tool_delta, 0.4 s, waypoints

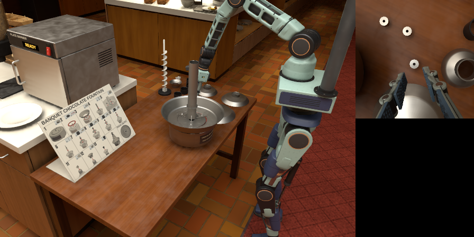R 108 828 1511, -22 98 -4, -16 1 99, 36. Base. Camera 923, 1 54 84, 100 -1 0

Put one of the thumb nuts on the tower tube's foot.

R502500573499501500500
